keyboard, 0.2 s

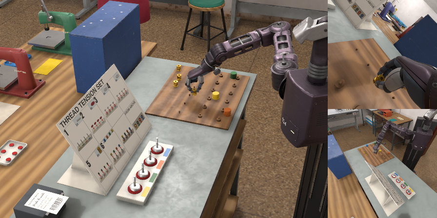R 117 1072 1709, 0 100 0, -100 0 9, 12, tips 13 28 104, 20 52 105, 5 53 105, -8 34 51, -18 33 46. Base. Camera 1127, -1 57 82, 100 2 0

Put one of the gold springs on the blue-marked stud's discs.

> r6 w1 x12 ring 0 0 -1
